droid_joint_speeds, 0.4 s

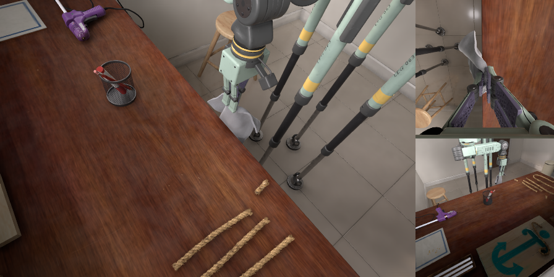R joints -8 104 -81 120 -73 91 -6, 368 382 866, 0 0 -100, 71 71 0, 5. Torso joints 584. Camera 409 791 1312, 0 -54 -84, -98 -16 10

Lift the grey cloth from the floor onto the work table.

[-0.07, -0.03, -0.08, -0.26, -0.06, 0.02, -0.20, 0.96, 0.000]
